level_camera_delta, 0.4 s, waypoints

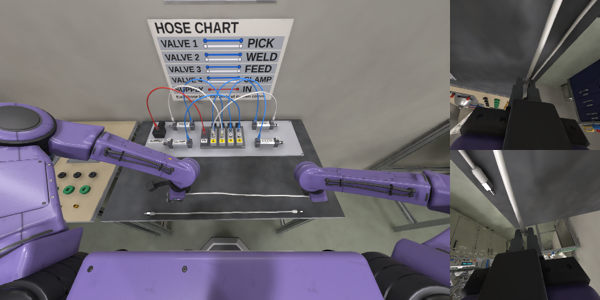R 389 602 198, 59 81 -6, 10 0 99, 13. L -218 602 199, -46 88 -8, 18 0 -98, 13. Base. Head 0 54. Camera 685, 0 81 58, 100 0 0

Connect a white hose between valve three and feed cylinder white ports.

R489440586507522535487 L569439584515470454487 E499500
